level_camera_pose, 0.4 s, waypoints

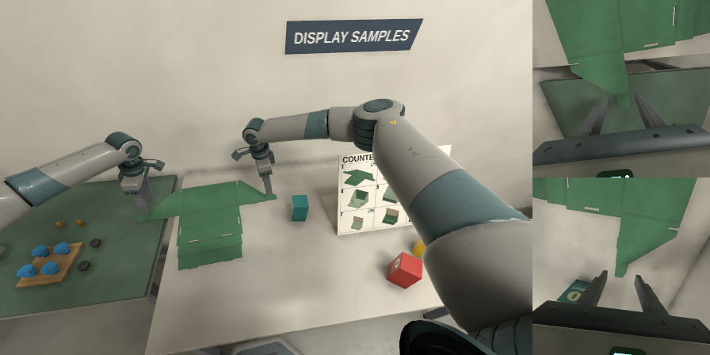R 5 602 559, 14 99 3, -20 0 98, 64. L -448 601 464, -14 99 -3, 20 0 -98, 63. Base. Head -11 45. Camera 682, 0 71 71, 100 0 0
R501650390514599503480500598064 L388650366486599497520500402063 B500500500 E500500

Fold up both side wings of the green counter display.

R502663390500600500479500598062 L380662364500600500521500402060 E501500
